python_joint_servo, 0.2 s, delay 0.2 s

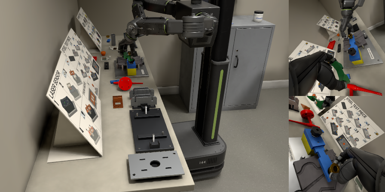R joints 101 46 -113 134 47 -63 81, 436 -92 94, 0 0 -100, 94 34 0, 27, tips 13 19 104, 18 58 105, 3 59 105, -10 53 102, -23 54 92. L joints 110 57 -111 111 111 -47 -19, 485 152 166, -1 0 -100, -42 91 0, 57, tips 12 -7 105, 18 -76 106, 4 -76 105, -11 -73 102, -23 -75 92. Torso joints 681. Base. Camera 705 1520 644, -19 -86 -47, -98 22 0
right.servo_j([1.761, 0.809, -1.968, 2.330, 0.820, -1.108, 1.413])
right.gripper.move(0.027)
right.move_thumb(0.013, 0.019, 0.104)
right.move_index(0.018, 0.058, 0.105)
right.move_middle(0.003, 0.059, 0.105)
right.move_ring(-0.010, 0.053, 0.102)
right.move_little(-0.023, 0.054, 0.092)
left.servo_j([1.926, 0.998, -1.939, 1.939, 1.930, -0.823, -0.336])
left.gripper.move(0.057)
left.move_thumb(0.012, -0.007, 0.105)
left.move_index(0.018, -0.076, 0.106)
left.move_middle(0.004, -0.076, 0.105)
left.move_ring(-0.011, -0.073, 0.102)
left.move_little(-0.023, -0.075, 0.092)
torso.move(0.681)
base.move(0.000, 0.000, 0.000)

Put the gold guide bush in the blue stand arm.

right.servo_j([1.758, 0.801, -1.995, 2.330, 0.790, -1.097, 1.436])
right.gripper.move(0.012)
right.move_thumb(0.013, 0.036, 0.100)
right.move_index(0.017, 0.047, 0.102)
right.move_middle(0.004, 0.053, 0.103)
right.move_ring(-0.010, 0.054, 0.102)
left.gripper.move(0.041)
left.move_thumb(0.015, -0.033, 0.101)
left.move_index(0.017, -0.060, 0.105)
left.move_middle(0.003, -0.066, 0.103)
left.move_ring(-0.011, -0.074, 0.102)
